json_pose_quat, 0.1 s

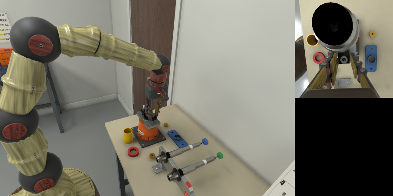R 537 61 1002, 2 15 -99, 99 -12 0, 29. Camera 130 -501 1506, 47 72 -51, 84 -54 2
{"arm": {"position": [0.537, 0.061, 1.002], "rotation": [0.051, -0.745, -0.663, -0.058], "gripper": 0.029}}

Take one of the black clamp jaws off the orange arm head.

{"arm": {"position": [0.532, 0.061, 1.039], "rotation": [0.050, -0.753, -0.653, -0.057], "gripper": 0.018}}
